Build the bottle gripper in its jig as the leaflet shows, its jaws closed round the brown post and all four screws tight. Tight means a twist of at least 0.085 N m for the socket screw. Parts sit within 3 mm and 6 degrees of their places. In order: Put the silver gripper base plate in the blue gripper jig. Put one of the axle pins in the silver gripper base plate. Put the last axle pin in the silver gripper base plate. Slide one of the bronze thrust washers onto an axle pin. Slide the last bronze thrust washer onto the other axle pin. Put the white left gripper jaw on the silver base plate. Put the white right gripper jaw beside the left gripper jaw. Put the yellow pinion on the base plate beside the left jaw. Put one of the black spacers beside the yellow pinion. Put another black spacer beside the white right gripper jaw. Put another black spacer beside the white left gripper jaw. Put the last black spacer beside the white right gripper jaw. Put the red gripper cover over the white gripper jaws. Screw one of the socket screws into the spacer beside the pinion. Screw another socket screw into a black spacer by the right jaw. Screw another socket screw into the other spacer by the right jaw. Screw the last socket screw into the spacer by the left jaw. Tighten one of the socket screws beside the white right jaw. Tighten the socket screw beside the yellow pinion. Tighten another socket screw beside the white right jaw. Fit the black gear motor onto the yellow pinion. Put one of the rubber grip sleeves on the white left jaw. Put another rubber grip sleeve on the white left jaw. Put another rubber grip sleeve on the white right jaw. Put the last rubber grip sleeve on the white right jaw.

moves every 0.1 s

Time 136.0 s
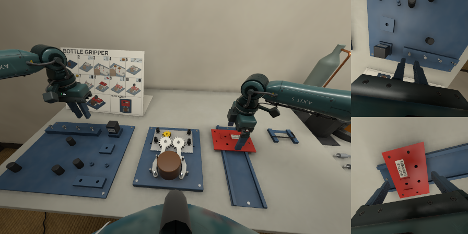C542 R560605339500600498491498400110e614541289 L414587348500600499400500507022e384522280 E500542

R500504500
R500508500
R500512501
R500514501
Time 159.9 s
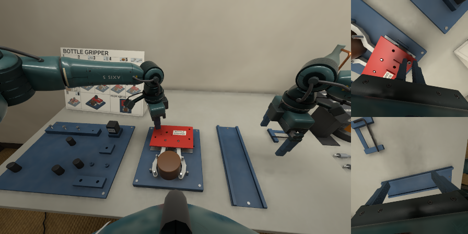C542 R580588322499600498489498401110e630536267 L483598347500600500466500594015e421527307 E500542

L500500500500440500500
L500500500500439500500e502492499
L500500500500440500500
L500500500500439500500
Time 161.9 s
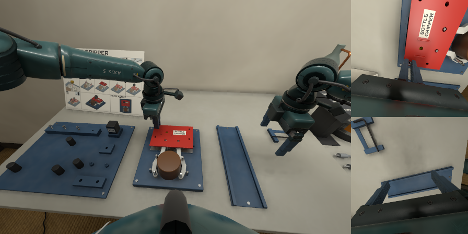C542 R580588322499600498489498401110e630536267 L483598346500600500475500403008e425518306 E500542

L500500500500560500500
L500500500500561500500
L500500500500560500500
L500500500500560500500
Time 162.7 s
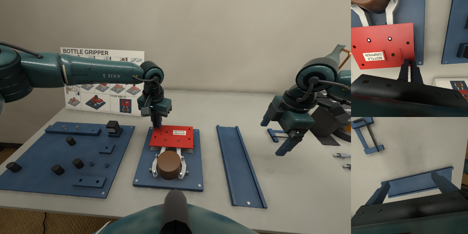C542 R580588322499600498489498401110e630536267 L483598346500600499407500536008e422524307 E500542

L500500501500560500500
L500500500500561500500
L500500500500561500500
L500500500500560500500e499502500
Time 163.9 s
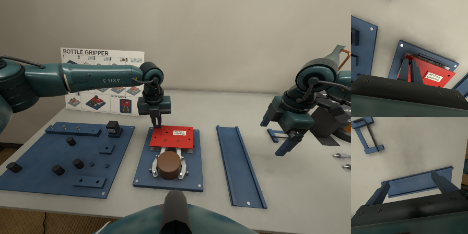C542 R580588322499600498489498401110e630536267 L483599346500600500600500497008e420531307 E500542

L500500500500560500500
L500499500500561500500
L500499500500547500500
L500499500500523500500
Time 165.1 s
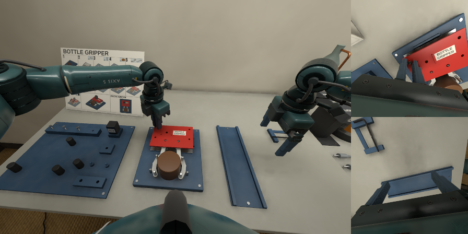C542 R580588322499600498489498401110e630536267 L483599346500600500570499428015e420533307 E500542

L500501500500462500500
L500500500500446500500
L500500500500441500500
L500500500500440500500
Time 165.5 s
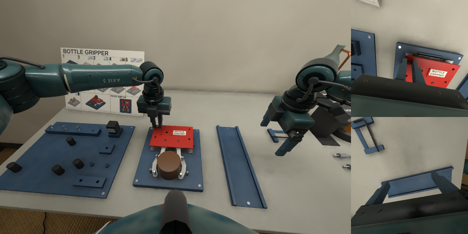C542 R580588322499600498489498401110e630536267 L483599347500600500600500500015e420532307 E500542

L500500500500439500500e502494500
L500500500500439500500
L500500500500440500500
L500500500500440499500
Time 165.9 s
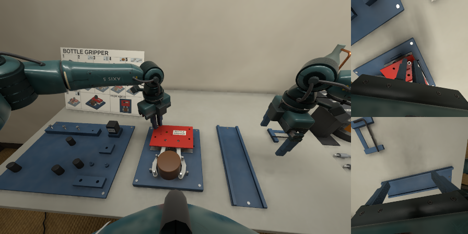C542 R580588322499600498489498401110e630536267 L483598347500600500562500579015e421529307 E500542

L500500500500440499500
L500500499500440500500e502494500
L500500500500439500500
L500500500500439500500
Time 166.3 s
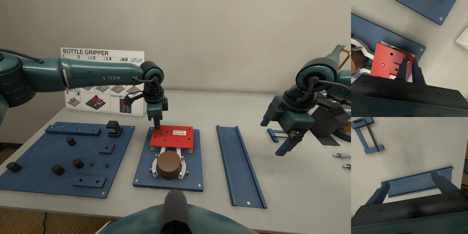C542 R580588322499600498489498401110e630536267 L483599347500600500477500597015e421528307 E500542

L499501500500440500500e502495500
L500500500500440500500
L501499500500439500500
L500500500500440500500e502492499
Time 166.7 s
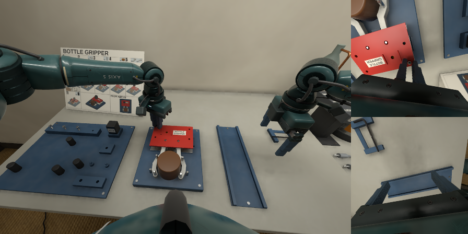C542 R580588322499600498489498401110e630536267 L483599347500600500410500543015e422526307 E500542

L500500500500440500500
L500500499500439500500
L500500500500439500500
L500500500500439500500
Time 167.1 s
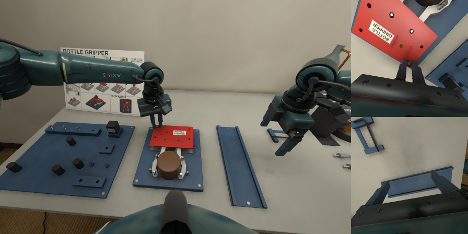C542 R580588322499600498489498401110e630536267 L483599347500600500410500456015e423523307 E500542

L501500500500439500500e504491499
L500500500500440500500
L500500500500440500500
L500500500500440500500
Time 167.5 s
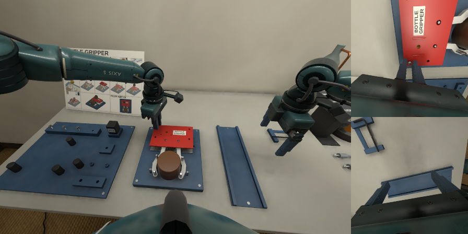C542 R580588322499600498489498401110e630536267 L483599347500600500478500402015e424519307 E500542

L500500499500439500500
L500500500500453500485
L500500500500477500500
L500500500
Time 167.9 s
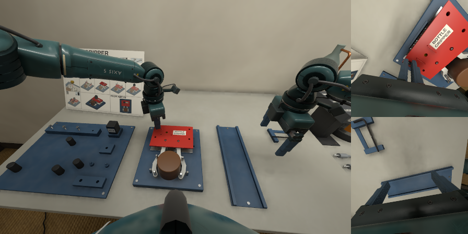C542 R580588322499600498489498401110e630536267 L483599347500600500531500405009e425517306 E500542

hold
L500500500500514500500e501499500
L500500500500538500500
L500500500500555500500
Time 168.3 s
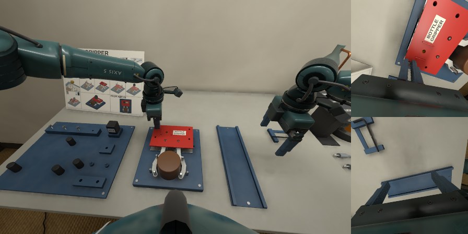C542 R580588322499600498489498401110e630536267 L483599347500600500496500400009e425517306 E500542

L500500500500560500500
L500500500500560500500
L500500500500560500500
L500500500500561500500
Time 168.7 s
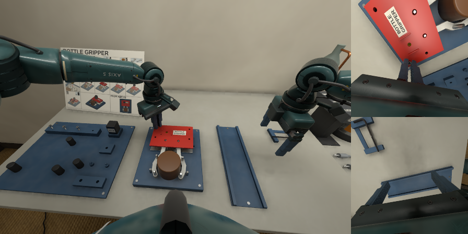C542 R580588322499600498489498401110e630536267 L483599346500600500420500441009e423522307 E500542

L500500500500560500500
L500500501500560500500
L500500501500560500500e498504500
L500500501500561500500
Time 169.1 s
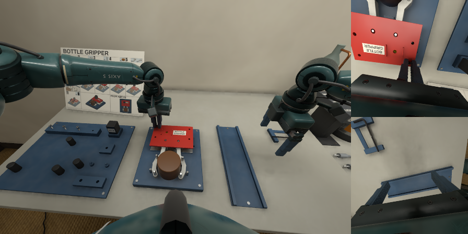C542 R580588322499600498489498401110e630536267 L483599346500600499401500515009e422525307 E500542

L500500501500560500500
L500500501500560500500
L500500501501560500500
L500500501501560499500
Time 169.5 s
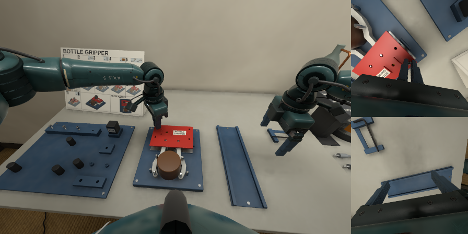C542 R580588322499600498489498401110e630536267 L483599346500600500449500586009e421527307 E500542

L500500500500561500500e499502500
L500499500500561500500
L500499500500560500500
L500499500500560500500
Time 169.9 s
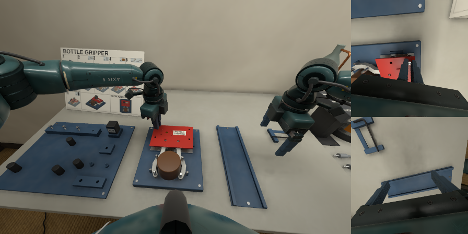C542 R580588322499600498489498401110e630536267 L483599346500600500536500593009e420529307 E500542

L500500500500560500500
L500500500500561500500
L500500500500561500500
L500499500500561500500e500501500
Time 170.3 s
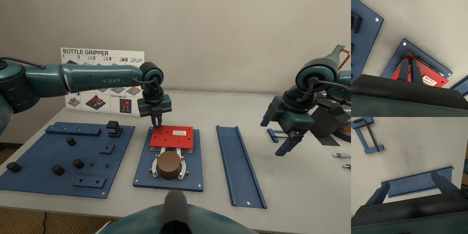C542 R580588322499600498489498401110e630536267 L483599346500600500598500519009e420531307 E500542

L500499500500560500500
L500499500500561500500
L500499500500560500500
L500499500500547500500
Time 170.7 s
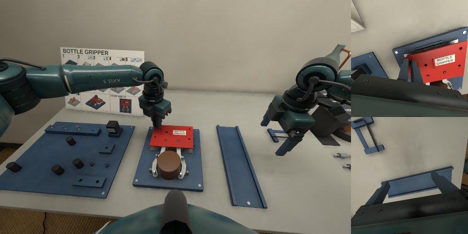C542 R580588322499600498489498401110e630536267 L483599346500600499578500437009e420532307 E500542

L500499500500523500500
hold
hold
L500499501500500500510
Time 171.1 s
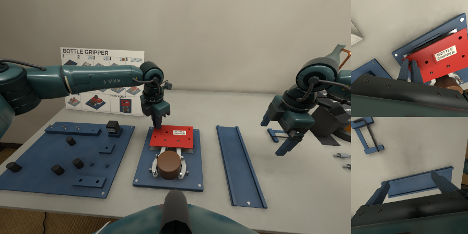C542 R580588322499600498489498401110e630536267 L483599346500600499570500429009e420533307 E500542

L500499501500500500506
hold
hold
L500501499500496500500
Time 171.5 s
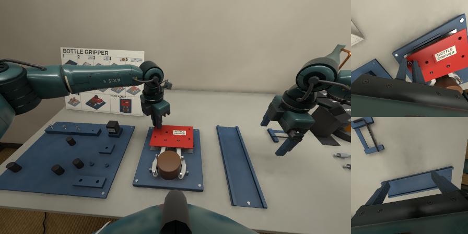C542 R580588322499600498489498401110e630536267 L483598347500600500571500429015e420533308 E500542

L500501499500475500500e501495500
L500500500500453500500
L500500500500443500500
L500500500500439500500
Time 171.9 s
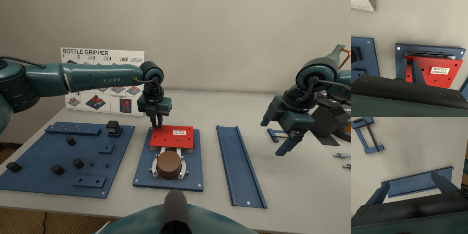C542 R580588322499600498489498401110e630536267 L483599347500600500598500478015e420531308 E500542

L500500500500439500500
L500500500500439500500
L500500500500439500500e500493499
L500500500500440500500
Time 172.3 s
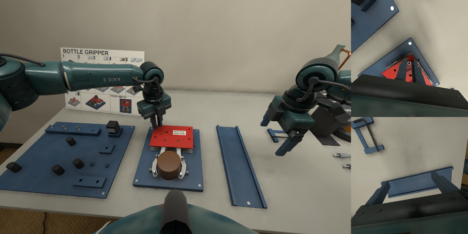C542 R580588322499600498489498401110e630536267 L483599347500600500570500571015e421530307 E500542

L500500500500440500500
L500500500500440500500
L500500500501440500500
L500500500501439500500
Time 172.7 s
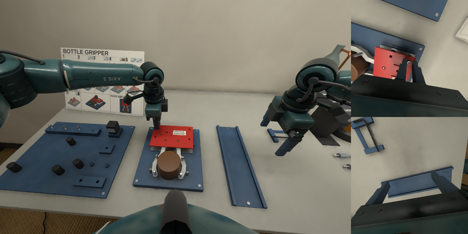C542 R580588322499600498489498401110e630536267 L483599347500600500500500600015e421528307 E500542

L500500500500439499500e500494499
L500500500500440499500
L500500500500440500500
L500500499500440500500
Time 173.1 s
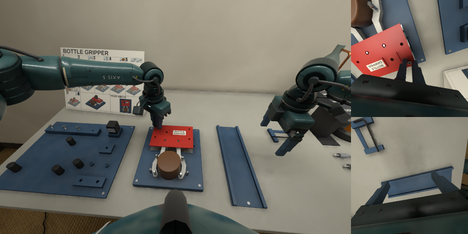C542 R580588322499600498489498401110e630536267 L483599347500600500422500562015e421526307 E500542

L500500500500439500500e504492500
L500500500500439500500
L500500500500439500500
L500500500500440500500
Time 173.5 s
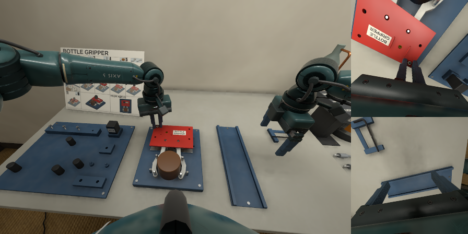C542 R580588322499600498489498401110e630536267 L483599347500600500403500477015e422523307 E500542

L500500500500440500500
L501500500500439500500e504491499
L500500500500440500500
L500500500500440500500
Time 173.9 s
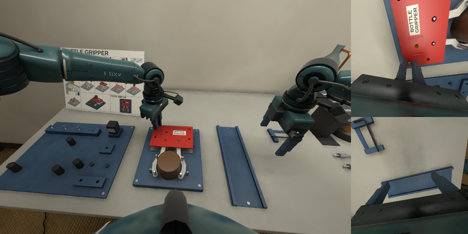C542 R580588322499600498489498401110e630536267 L483599347500600500457500410015e424520307 E500542

L500500500500439500500
L500500499500444500486
L500500500500465500500e504493499
L500500500500486500500
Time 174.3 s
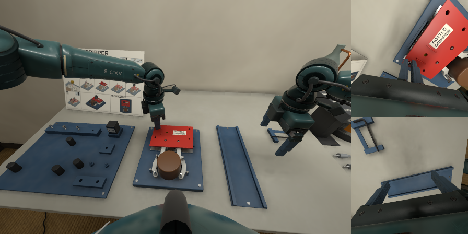C542 R580588322499600498489498401110e630536267 L483599347500600500531500405008e426517306 E500542

hold
L500500500500504500500
L500500500500526500500
L500500500500548500500
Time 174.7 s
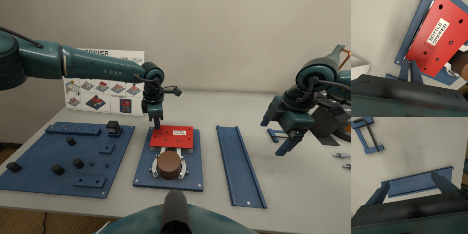C542 R580588322499600498489498401110e630536267 L483599346500600500507500400008e425518306 E500542

L500500500500558500500
L500499500500560500500
L500499500500560500500
L500499501500560500500
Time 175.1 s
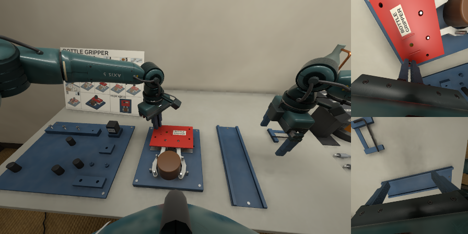C542 R580588322499600498489498401110e630536267 L483599346500600500427500432008e423521307 E500542

L500500501500560500500
L500499501500560500500e498504500
L500499501500560500500
L500499501500561500500
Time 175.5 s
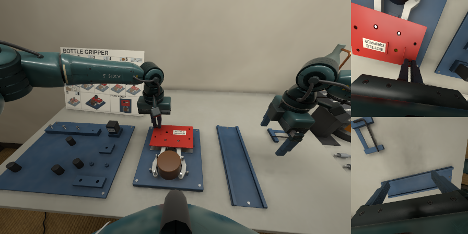C542 R580588322499600498489498401110e630536267 L483599346500600500400500503008e422524307 E500542

L500499501500560500500
L500499501500560500500
L501499501500561500500
L501499501500561499500e499501500
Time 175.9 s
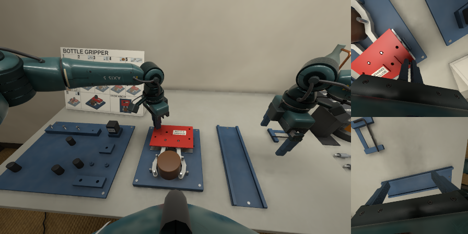C542 R580588322499600498489498401110e630536267 L483599346499600499449500586008e421527307 E500542

L501499501500560499500
L500499501500561500500
L500499501500560500500
L501499500500561500500
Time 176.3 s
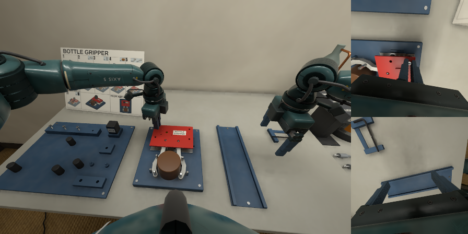C542 R580588322499600498489498401110e630536267 L483599346500600499536501593008e421529307 E500542

L501499500500560499500
L500499500500561499500
L500499500500560500500
L500499500500560500500e500500500
